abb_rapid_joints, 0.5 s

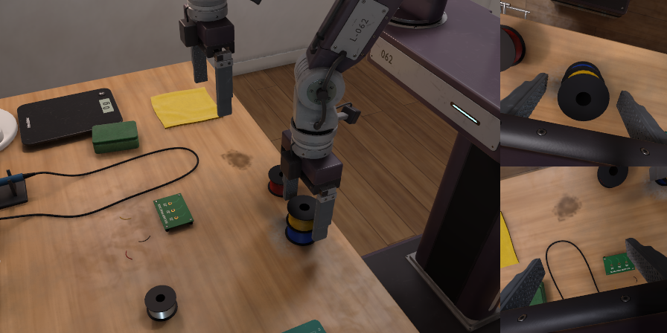R joints -2 38 87 0 55 2, 487 -172 199, 0 0 -100, 0 100 0, 110. L joints -23 49 106 0 24 23, 403 39 56, 0 0 -100, 0 100 0, 94. Torso joints 655. Camera 732 542 662, -31 -70 -65, -91 40 1
T_ROB_R: MoveAbsJ [-2.1,37.6,87.3,0.0,55.1,2.1], vmax, fine, tool0;
T_ROB_R: g_MoveTo 110.0;
T_ROB_L: MoveAbsJ [-23.4,49.2,106.4,0.1,24.3,23.2], vmax, fine, tool0;
T_ROB_L: g_MoveTo 94.4;
Set_torso [655.0];

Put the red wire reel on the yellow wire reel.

T_ROB_R: MoveAbsJ [-2.1,37.6,87.4,0.0,55.0,2.1], vmax, fine, tool0;
T_ROB_L: MoveAbsJ [-25.2,40.9,107.0,0.1,32.0,25.1], vmax, fine, tool0;
